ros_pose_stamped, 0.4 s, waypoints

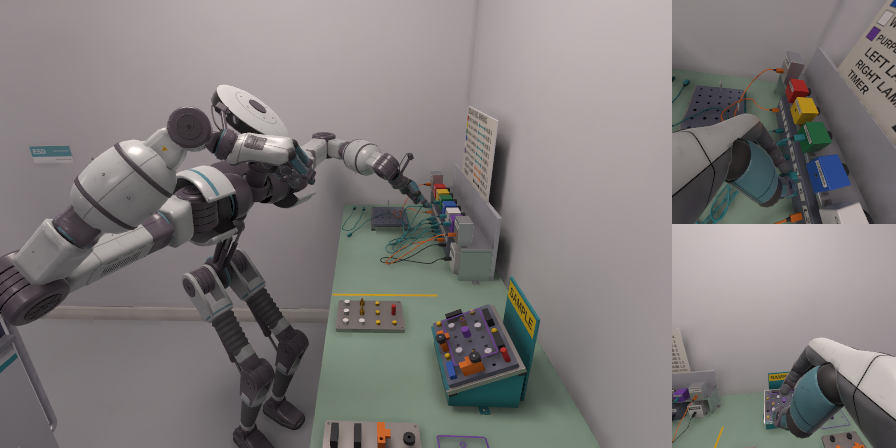R 495 -205 524, 11 62 -78, 96 15 25, 9, tips 21 37 153, 23 79 155, 9 54 92. L 439 641 180, 74 10 -67, 45 -80 39, 0, tips 24 -44 153, 24 -73 155, 9 -56 79. Base. Camera 1070 -854 786, -55 74 -40, 81 58 -4
right_pose: {position: {x: 0.4953, y: -0.2045, z: 0.5238}, orientation: {x: -0.581, y: -0.742, z: -0.294, w: 0.157}}
right_gripper: {position: 0.0093}
right_thumb: {thumb_x: 0.0211, thumb_y: 0.0369, thumb_z: 0.1530}
right_index: {index_x: 0.0232, index_y: 0.0788, index_z: 0.1550}
right_middle: {middle_x: 0.0089, middle_y: 0.0544, middle_z: 0.0924}
left_pose: {position: {x: 0.4391, y: 0.6414, z: 0.1797}, orientation: {x: 0.861, y: 0.303, z: 0.400, w: 0.084}}
left_gripper: {position: 0.0003}
left_thumb: {thumb_x: 0.0238, thumb_y: -0.0438, thumb_z: 0.1534}
left_index: {index_x: 0.0245, index_y: -0.0730, index_z: 0.1546}
left_middle: {middle_x: 0.0088, middle_y: -0.0560, middle_z: 0.0791}
base: {forward: 0.0000, left: 0.0000, turn_left: 0.000}

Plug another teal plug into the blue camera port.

right_pose: {position: {x: 0.4953, y: -0.2046, z: 0.5238}, orientation: {x: -0.581, y: -0.742, z: -0.295, w: 0.157}}
right_gripper: {position: 0.0094}
right_thumb: {thumb_x: 0.0212, thumb_y: 0.0364, thumb_z: 0.1532}
right_index: {index_x: 0.0232, index_y: 0.0794, index_z: 0.1548}
right_middle: {middle_x: 0.0088, middle_y: 0.0540, middle_z: 0.0922}
left_pose: {position: {x: 0.4597, y: 0.6502, z: 0.1768}, orientation: {x: 0.856, y: 0.316, z: 0.402, w: 0.078}}
left_gripper: {position: 0.0000}
left_thumb: {thumb_x: 0.0247, thumb_y: -0.0494, thumb_z: 0.1521}
left_index: {index_x: 0.0253, index_y: -0.0675, index_z: 0.1529}
left_middle: {middle_x: 0.0088, middle_y: -0.0560, middle_z: 0.0798}
base: {forward: 0.0001, left: 0.0000, turn_left: 0.000}
